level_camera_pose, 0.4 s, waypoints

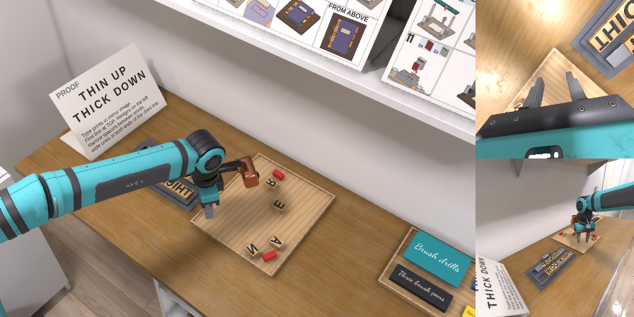R -78 1060 769, 0 100 0, -26 0 96, 44. Base. Camera 1137, 0 75 67, 100 -1 0
R481765442500600500474500596044 B500500500

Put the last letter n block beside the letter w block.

R509769417500600500440500580044
